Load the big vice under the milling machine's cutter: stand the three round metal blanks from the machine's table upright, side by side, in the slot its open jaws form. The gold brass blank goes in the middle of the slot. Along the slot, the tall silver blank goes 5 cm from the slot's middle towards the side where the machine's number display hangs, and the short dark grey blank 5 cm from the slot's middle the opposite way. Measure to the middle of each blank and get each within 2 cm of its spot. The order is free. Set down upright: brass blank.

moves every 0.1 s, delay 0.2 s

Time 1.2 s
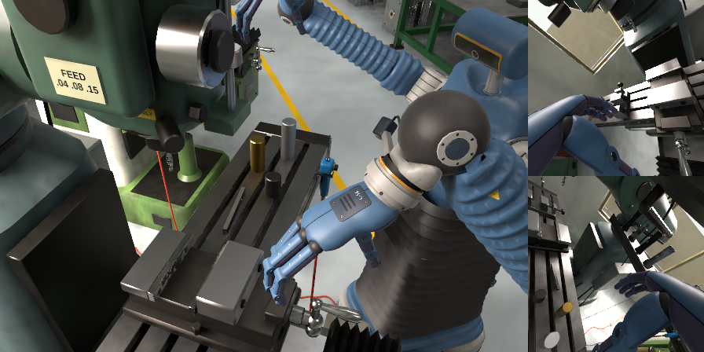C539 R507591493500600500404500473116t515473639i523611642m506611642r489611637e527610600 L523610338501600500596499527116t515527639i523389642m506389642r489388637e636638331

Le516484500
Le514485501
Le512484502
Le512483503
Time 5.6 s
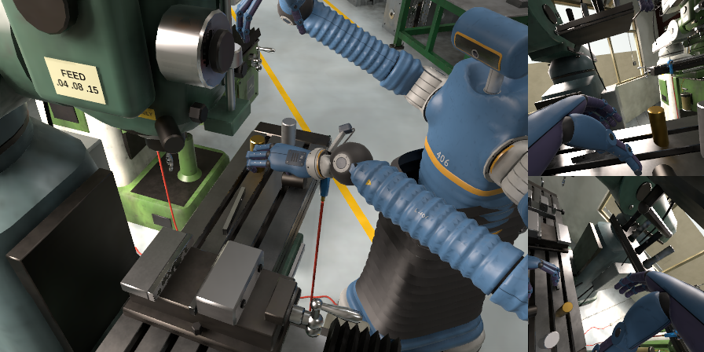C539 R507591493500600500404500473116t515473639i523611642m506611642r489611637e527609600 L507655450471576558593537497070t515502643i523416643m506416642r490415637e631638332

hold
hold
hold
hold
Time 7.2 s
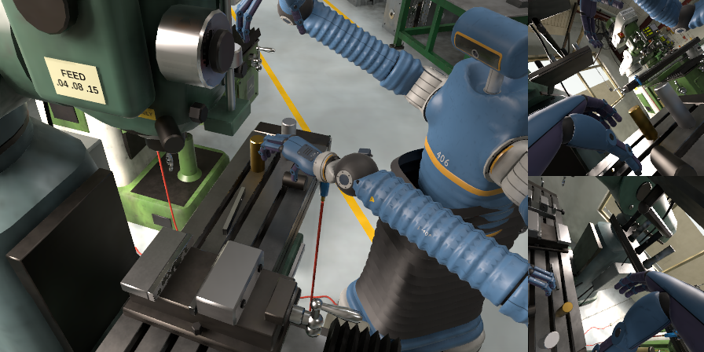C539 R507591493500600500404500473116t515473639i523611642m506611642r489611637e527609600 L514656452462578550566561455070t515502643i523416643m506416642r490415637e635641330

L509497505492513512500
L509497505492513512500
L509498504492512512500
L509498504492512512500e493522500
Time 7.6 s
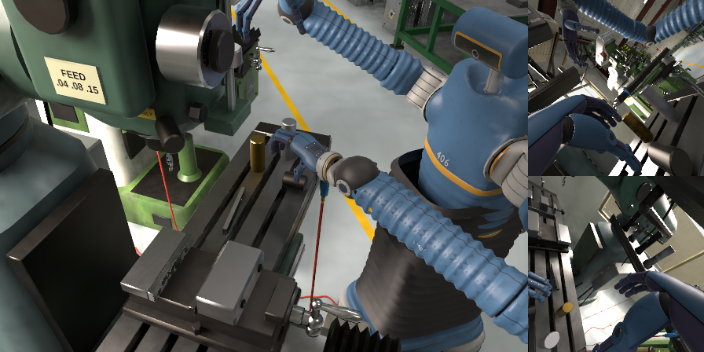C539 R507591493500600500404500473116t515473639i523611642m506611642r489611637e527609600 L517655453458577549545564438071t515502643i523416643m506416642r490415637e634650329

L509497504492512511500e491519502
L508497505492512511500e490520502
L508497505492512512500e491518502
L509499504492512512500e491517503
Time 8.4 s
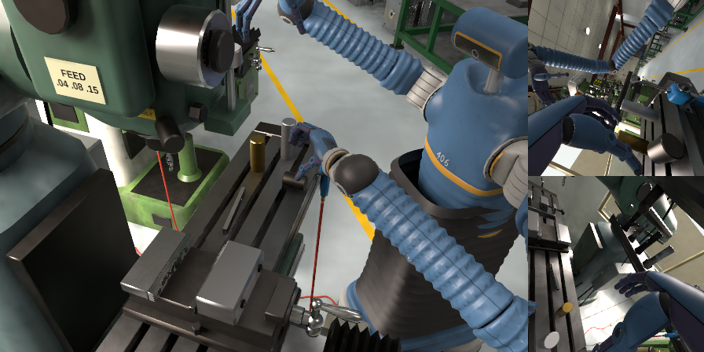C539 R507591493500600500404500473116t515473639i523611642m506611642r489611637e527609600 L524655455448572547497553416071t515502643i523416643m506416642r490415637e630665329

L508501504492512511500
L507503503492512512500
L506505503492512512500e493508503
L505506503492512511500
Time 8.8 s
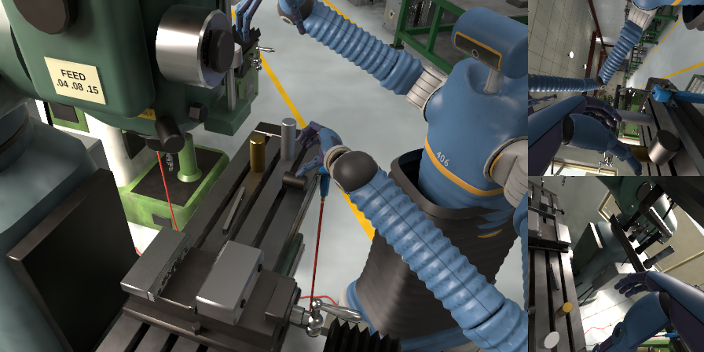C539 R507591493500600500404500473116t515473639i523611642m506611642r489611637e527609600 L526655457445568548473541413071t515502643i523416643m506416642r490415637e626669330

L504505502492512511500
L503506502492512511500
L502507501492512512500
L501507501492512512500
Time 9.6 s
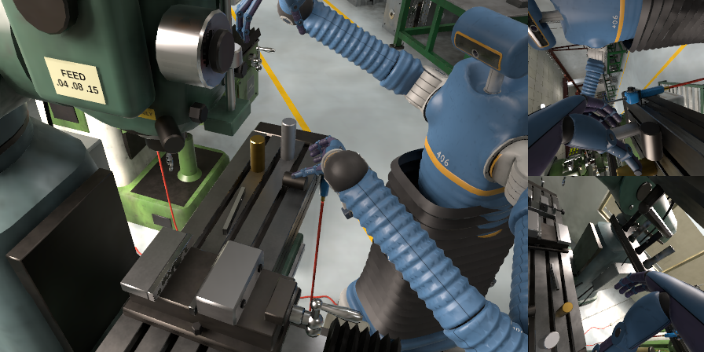C539 R507591493500600500404500473116t515473639i523611642m506611642r489611637e527609600 L528661457441560554436506423071t515502643i523416643m506416642r490415637e620675333

hold
L498508501
L494518501
L492523501
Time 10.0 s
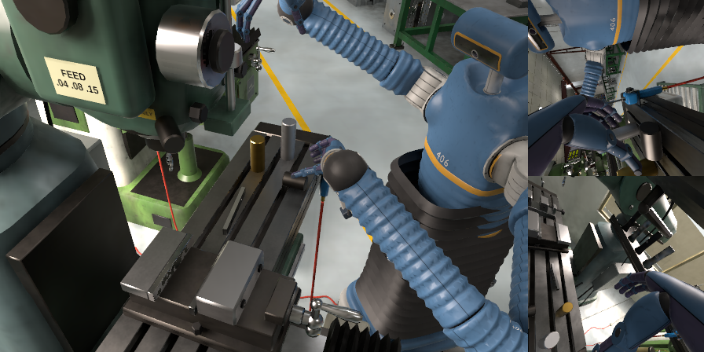C539 R507591493500600500404500473116t515473639i523611642m506611642r489611637e527609600 L528663457441560554435505424071t515502643i523416643m506416642r490415637e620676333

L492524501e499511502
L493520501
L495514501
L498508501499501500500
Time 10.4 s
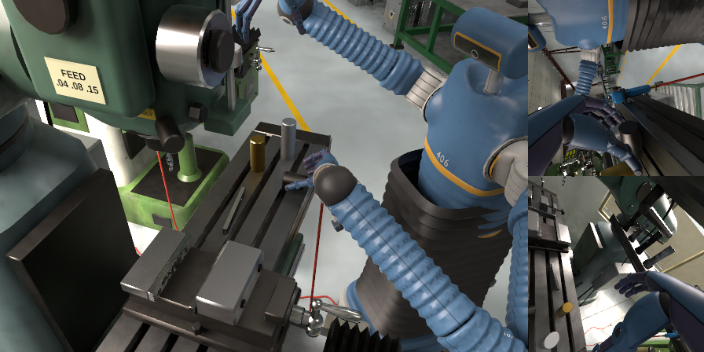C539 R507591493500600500404500473116t515473639i523611642m506611642r489611637e527609600 L524673457441560554435505424071t515502643i523416643m506416642r490415637e620680334

hold
hold
hold
hold
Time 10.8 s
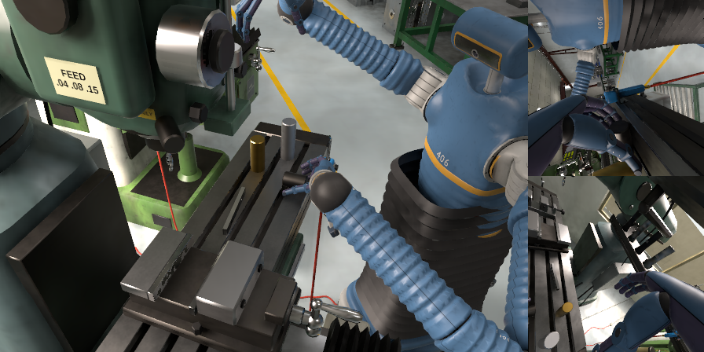C539 R507591493500600500404500473116t515473639i523611642m506611642r489611637e527609600 L523675457442560554435505424071t515502643i523416643m506416642r490415637e620681334

Lt500499500i500502500m500502500r500502500
Lt500496501i500505500m500505500r500505500
Lr500505500
Lt500496501i500505500m500505500r500505500
Lt500496500i500506499m500505500r500505500
Li500506500m500505500r500505500
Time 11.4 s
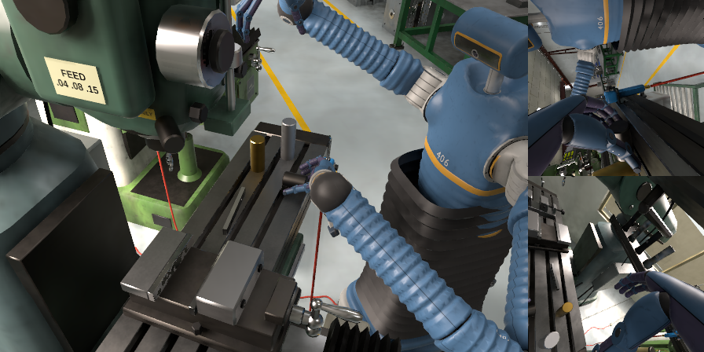C539 R507591493500600500404500473116t515473639i523611642m506611642r489611637e527609600 L523675457442560554435505424063t515498643i523421643m506420642r490420637e620681334

Lt500497500i500506500m500505500r500505500
Lt500495501i500499500m500505500r500505500
Lt500495500i500499499m500505500r500505500
Lt500495500m500505500r500505500
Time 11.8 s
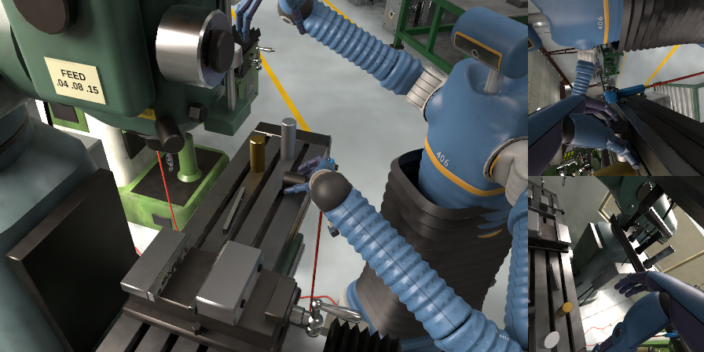C539 R507591493500600500404500473116t515473639i523611642m506611642r489611637e527609600 L523675457442560554435505424052t515494644i523426643m506427642r490427637e620681334

Lt500496500m501500500r500505500
Lt499495500r500505500
Lt500492501i500504500m500504499r500501500
Lt501477501i499513498m499510497r500499500
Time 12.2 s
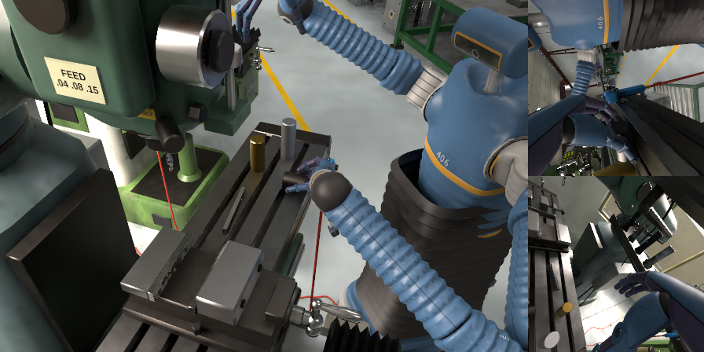C539 R507591493500600500404500473116t515473639i523611642m506611642r489611637e527609600 L523675457442560554435505424047t515488644i523424642m506428643r490432637e620681334

Lt502461498i498522494m499516494
Lt503458497i498523493m500516494
Lt503459495i497527491m500520493
Lt503461495r500503500
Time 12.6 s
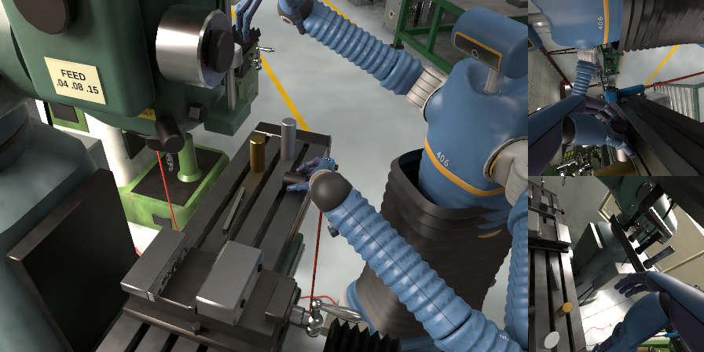C539 R507591493500600500404500473116t515473639i523611642m506611642r489611637e527609600 L523675457442560554435505424037t515479646i523426642m505428643r490432637e620681334

hold
hold
hold
hold
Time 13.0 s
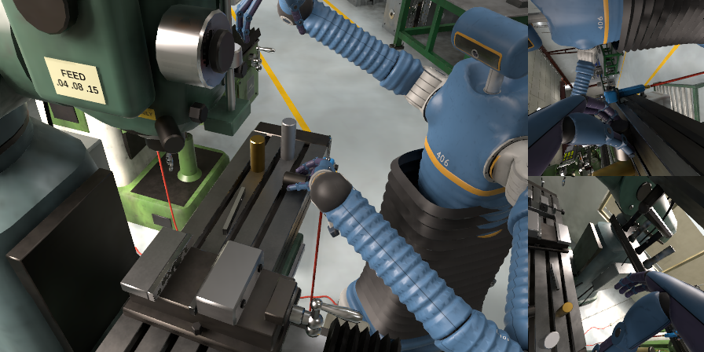C539 R507591493500600500404500473116t515473639i523611642m506611642r489611637e527609600 L523675457442561554435505424037t515479646i523426642m505428643r490435637e620681334

L501498502
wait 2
L501489502
L501479502501499500500
L500472502503497496500e495490501
R502498502 L500472500505495491500e496490501
L498474498507493487500e497493501
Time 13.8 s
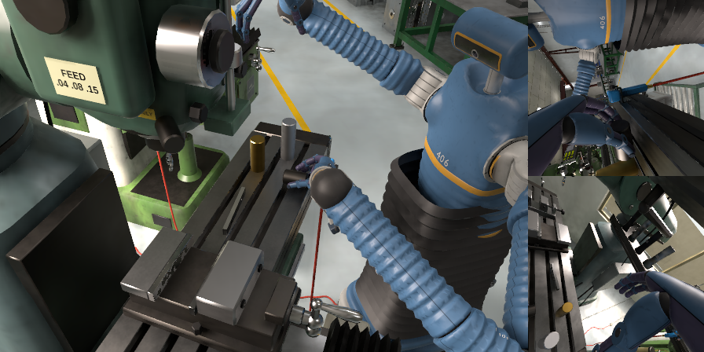C539 R507591493500600500404500473116t515473639i523611642m506611642r489611637e527609600 L523671457442561554436506424037t515479646i523426642m505428643r490435637e618679334

L496476496508491486500e499494500
L493479494507490486500e499494500
L492480493506490486500e499493500
L490481492506489486500e499493500
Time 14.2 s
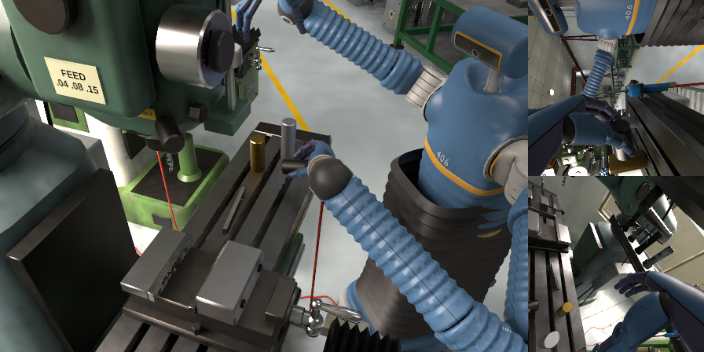C539 R507591493500600500404500473116t515473639i523611642m506611642r489611637e527609600 L522662456447565554446523419037t515479646i523426642m505428643r490435637e618676334

L490484491506488487500e503492498
L488485489506488487500e503491498
L488485488505488487500e502490499
L488487488504487488500e504490498
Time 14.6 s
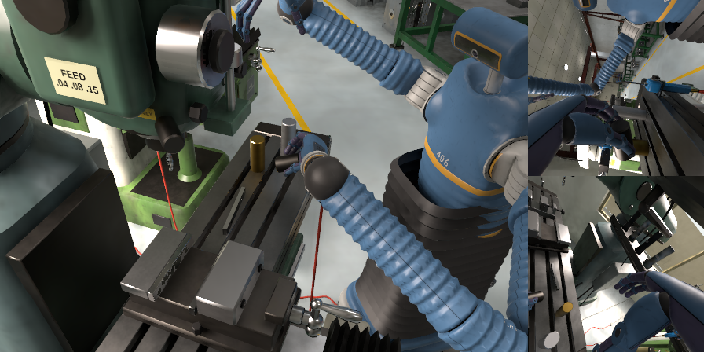C539 R507591493500600500404500473116t515473639i523611642m506611642r489611637e527609600 L517655451453572552469542415037t515479646i523426642m505428643r490435637e619670333

L487487488504486488500i498526492m500519494e504488498
L488489488504486489500e505486498
L487489488504486489500
L487487488504485490500
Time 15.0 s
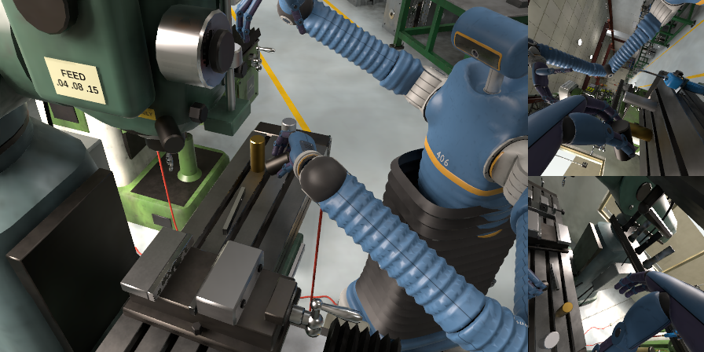C539 R507591493500600500404500473116t515473639i523611642m506611642r489611637e527610600 L512651445458577548495551414037t515479646i524426642m505429643r490435637e621664332

L488489488503485491500
L488488488503484492500
L488488488503483492500
L488488488503483492500e506479499
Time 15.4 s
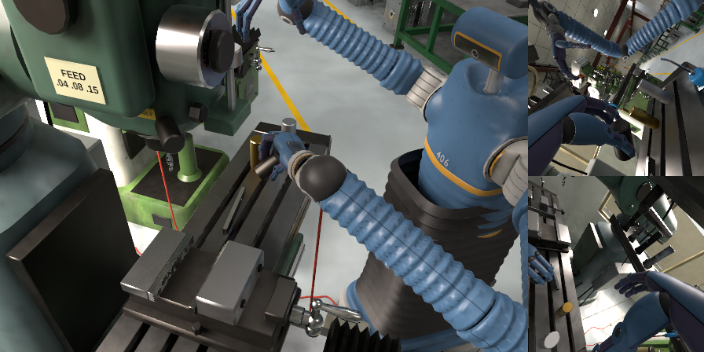C539 R507591493500600500404500473116t515473639i523611642m506611642r489611637e527609600 L506648439460581544521554419037t515479646i524426642m505429643r490435637e624657332

L488489489503483493500e507478500
L488488489503483494500e508477500
L489490489503483495500
L489488489504482496500
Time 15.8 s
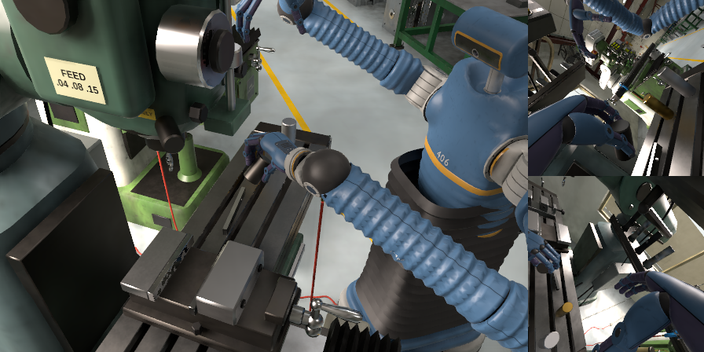C539 R507591493500600500404500473116t515473639i523611642m506611642r489611637e527609600 L500645434460583539544554429037t515479646i524426642m505429643r490435637e626650332

L489489489504482496500
L490489489504482497500
L490490489504482497500
L491491488504482498500
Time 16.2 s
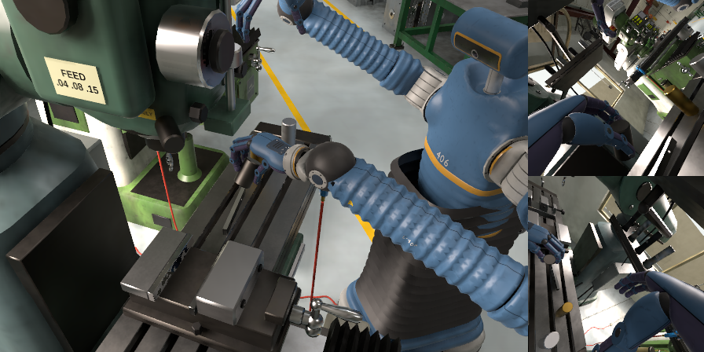C539 R507591493500600500404500473116t515473639i523611642m506611642r489611637e527609600 L495642428458584533565554446037t515479646i524426642m505429643r490435637e630641332

L492493487504482498500e503485503
L493494487505482499500e502488503
L493495488505482499500t505461495i496526492e500493502
L493497487506482499500e497498502
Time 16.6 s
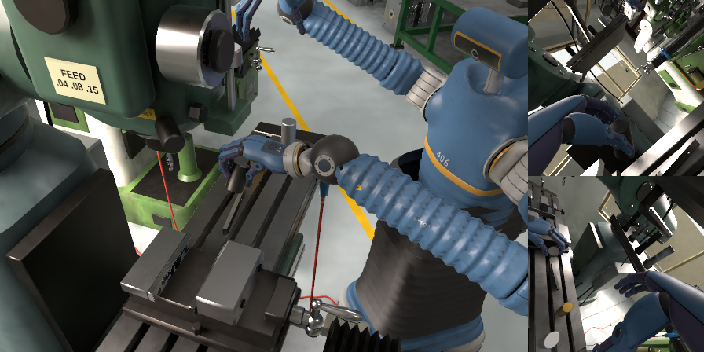C539 R507591493500600500404500473116t515473639i523611642m506611642r489611637e527609600 L490640421453584527580553473037t515479646i524427642m505429643r490435637e633632333

L493495487506482500500
L494496487506482500500
L494496488506483500500
L494497488507483500500
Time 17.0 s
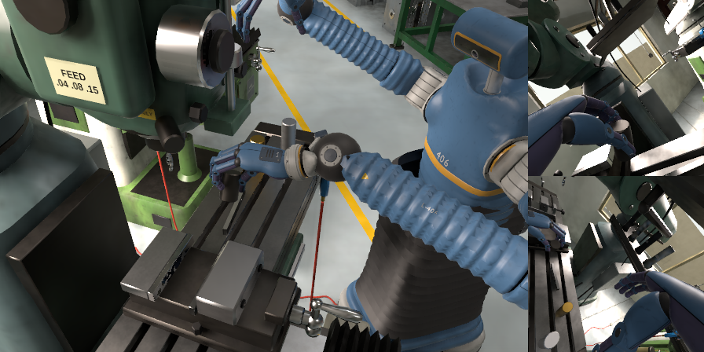C539 R507591493500600500404500473116t515473639i523611642m506611642r489611637e527610600 L486639415448583523584553497037t516480646i523426643m505429643r490435637e633632333

L495497488508483500500t503460495m501517494
L495498487508483501500e492503502
L495499487508483501500e491501503
L496498487508484501500e492500503
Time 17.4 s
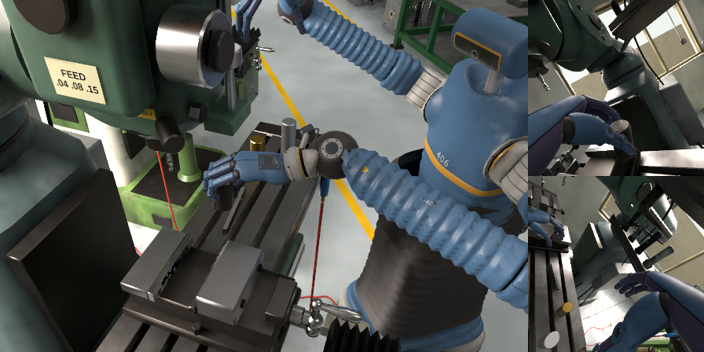C539 R507591493500600500404500473116t515473639i523611642m506611642r489611637e527609600 L482639408443580518581551528037t516480646i523426643m505429643r490435637e630633334

L496498488509484501500
L495499487509484501500
L495499487509484501500
L495499487510484501500
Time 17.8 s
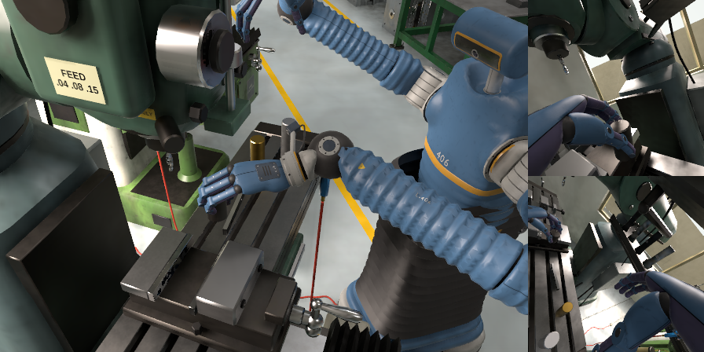C539 R507591493500600500404500473116t515473639i523611642m506611642r489611637e527609600 L480639402438577515571547553037t516480646i523426643m505429643r490435637e628633335

L495498485510485501500
L491499477507489501500e494502502
L488501468504493501500e500503499
L486502461
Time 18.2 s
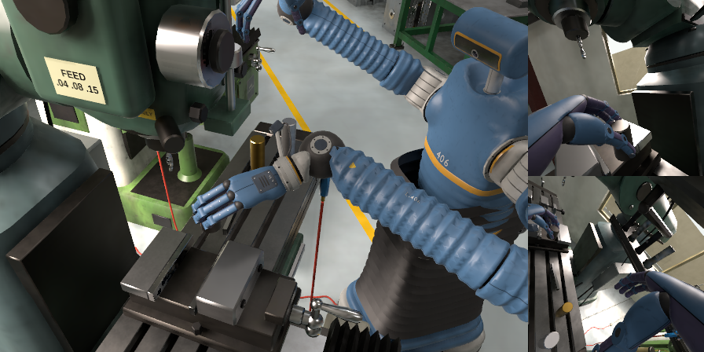C539 R507591493500600500404500473116t515473639i523611642m506611642r489611637e527609600 L476640394434574512556538574037t515480646i523426643m505429643r490435637e625634336

L486502460
L487502465500500500500
L490500472
L495498485e499502500
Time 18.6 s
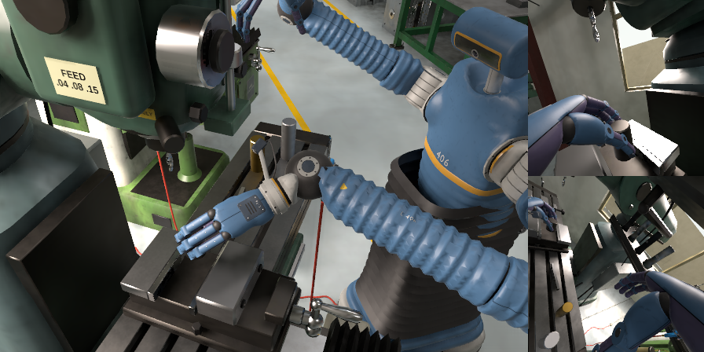C539 R507591493500600500404500473116t515473639i523611642m506611642r489611637e527609600 L471642379433574511553536577037t515479646i523426643m505429643r490435637e626637334

hold
hold
hold
L500499496500500501500
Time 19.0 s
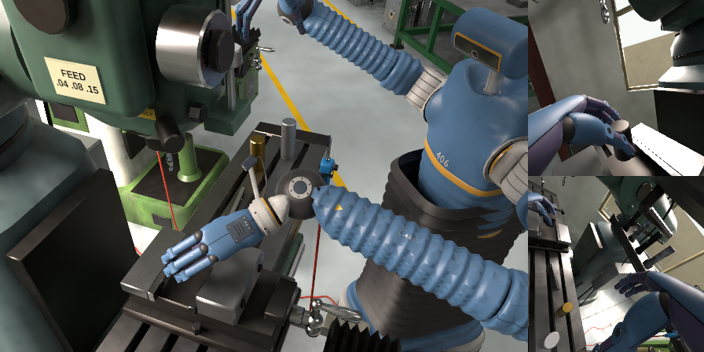C539 R507591493500600500404500473116t515473639i523611642m506611642r489611637e527610600 L467644371433574511553536577037t515479646i523426643m505429643r490435637e627638334

L498502490500500502500
L498504488500500502500
L498504490500500502500
L499505493500500502500
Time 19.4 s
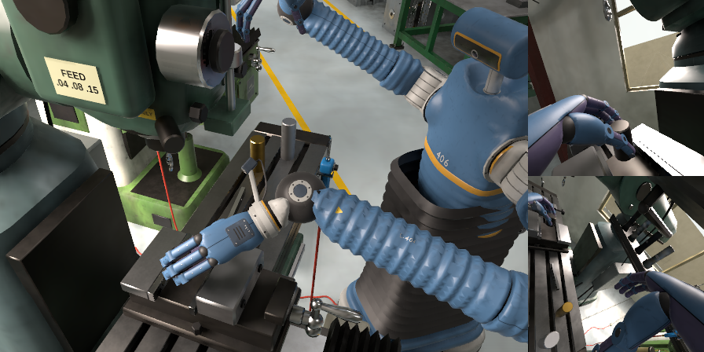C539 R507591493500600500404500473116t515473639i523611642m506611642r489611637e527609600 L467645368432573511552537577037t515479646i523426643m505429643r490435637e627640333

L500506496500500502500
L501506499
L501505501
L501502502e497501501
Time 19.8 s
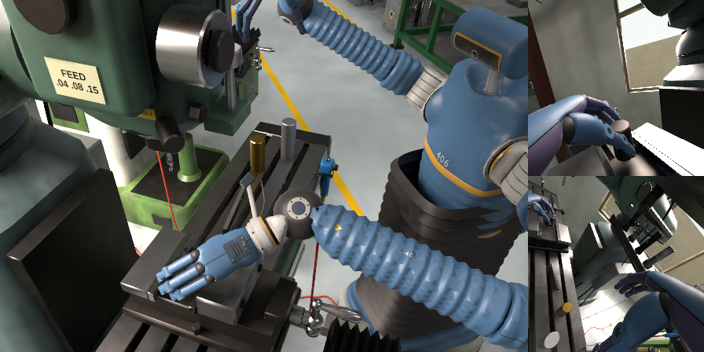C539 R507591493500600500404500473116t515473639i523611642m506611642r489611637e527609600 L466648365431571511551538577037t515479646i523426643m505429643r490435637e628642332

L502501502e498499501
hold
L502497501
hold
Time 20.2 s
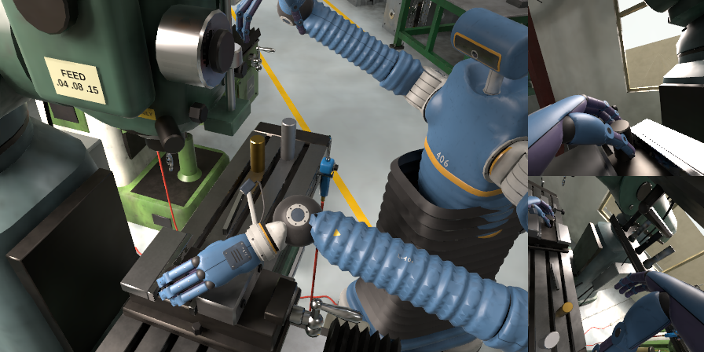C539 R507591493500600500404500473116t515473639i523611642m506611642r489611637e527609600 L466651365431571511551538577037t515479646i523426643m505429643r490435637e629643332

hold
L501498502t503471498i498520494m500513496
Lt501490500i499507499m500505499
L501496502500500500500t500501500i500499500m500499500
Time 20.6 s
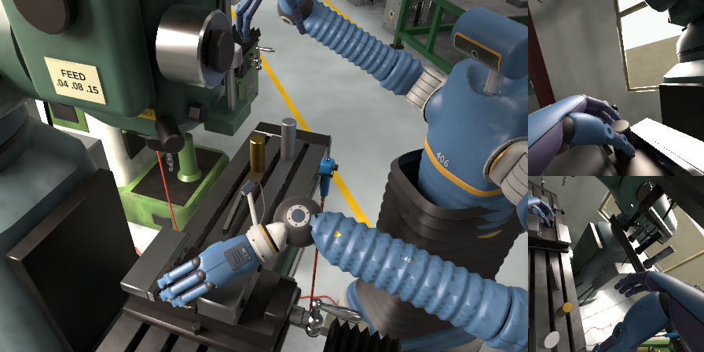C539 R507591493500600500404500473116t515473639i523611642m506611642r489611637e527609600 L466652365431571511551538577037t515480646i523426643m505429643r490435637e629643332

L501496501r500499500
Lr500498500
Lt501500500i500499499m500499499
Lt501502500i500497500m500497500r500496500
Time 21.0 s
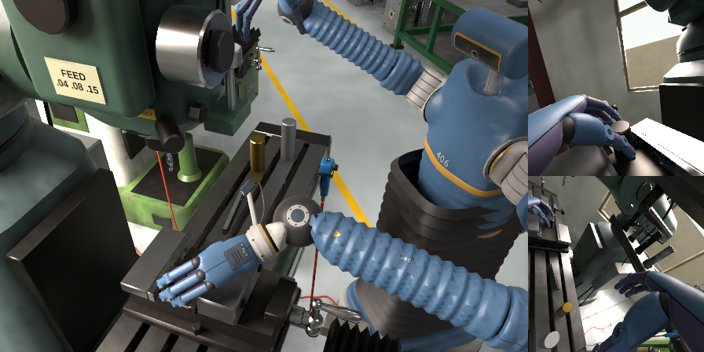C539 R507591493500600500404500473116t515473639i523611642m506611642r489611637e527609600 L466651365431571512551538577042t514483645i523424643m505427644r490434637e629643332

Lt501509499i500494499m500494499r500491500
Lt500516498i500491499m501492499r500487500
Lt500516498r500488500
Lt500509498i500497500
Lt500502499i500502500
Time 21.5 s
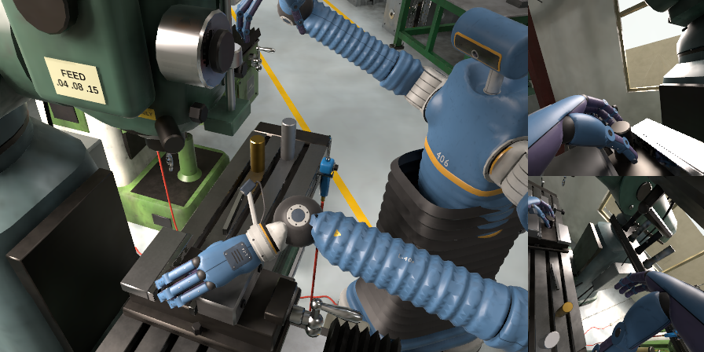C539 R507591493500600500404500473116t515473639i523611642m506611642r489611637e527610600 L466651365431571512551538577061t515494644i523416642m506420642r490423638e629643332

Lr500499500
Li500503500m500501500
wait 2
L502487499t500503500i500498501m500498500r500497500
L504475499m500497500
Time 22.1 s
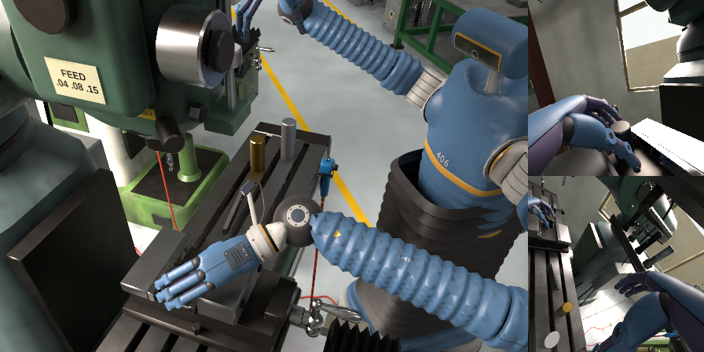C539 R507591493500600500404500473116t515473639i523611642m506611642r489611637e527610600 L466651365431571512551538577065t515499643i523418642m506419642r490418638e629643332

L507467506499501500500i500498500
L509467517498502499500e498486504
L512474532497504498500e497484505
L514483544497505497500e493487506
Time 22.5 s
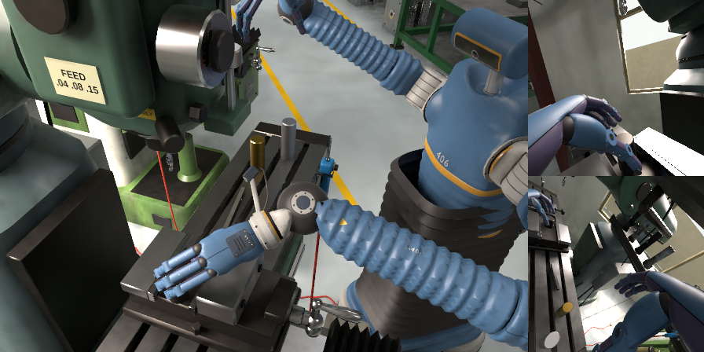C539 R507591493500600500404500473116t515473639i523611642m506611642r489611637e527609600 L468640367431572512553538576070t515501643i523416642m506416642r490415637e629639333

L515491549497505497500e491491506
L514495550496505497500e490493506
L514498550496506497500e489492507
L514498551497506497500e488490508
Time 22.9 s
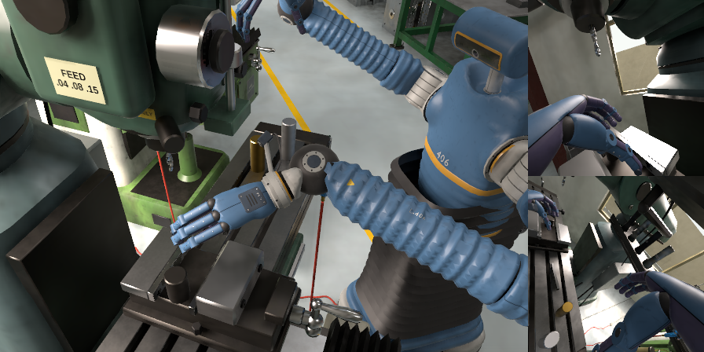C539 R507591493500600500404500473116t515473639i523611642m506611642r489611637e527609600 L473636384434574513559539571071t515501643i523416642m506416642r490415637e628635334

L515498551497505497500e487489509
L514498552496505497500e483490511
L514499551496505497500e483489512
L514498550496506497500e483488513
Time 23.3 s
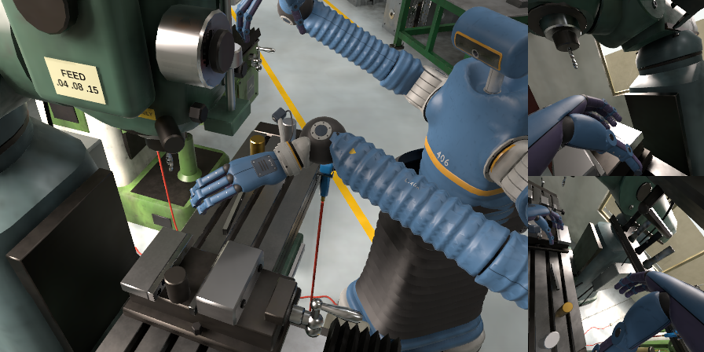C539 R507591493500600500404500473116t515473639i523611642m506611642r489611637e527609600 L480637408439578514566541563071t515501643i523416642m506416642r490415637e622629339

L514499551497506497500e482488514
L514499551497505497500e479488516
L514499551496505497500e479487517
L514499551496505497500e479486518
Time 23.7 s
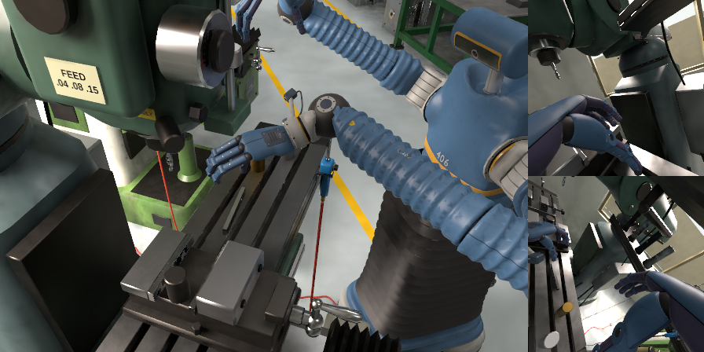C539 R507591493500600500404500473116t515473639i523611642m506611642r489611637e527609600 L485637429443581514573541555071t515501643i523416642m506416642r490415637e615623344

L514500551497505497500e478487520
L514499550497506497500e478487521
L514501550496506497500e477487523
L514501550496505497500e477486524
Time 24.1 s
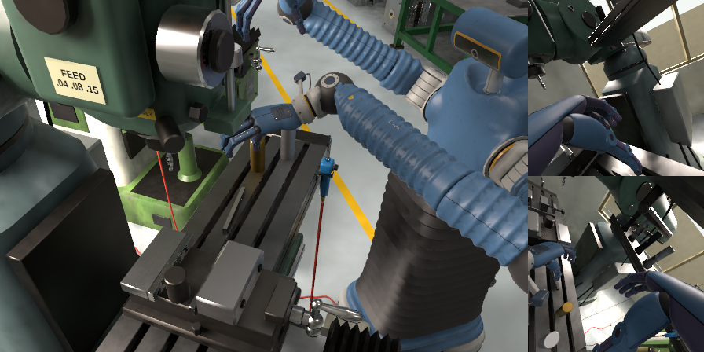C539 R507591493500600500404500473116t515473639i523611642m506611642r489611637e527609600 L490638448447584514577540549071t515501643i523416642m506416642r490415637e609618350

L514505548497505497500e476489526
L513508544497505498500e478493523
L510513534497504498500e481498518
L507516523498503498500e485502512
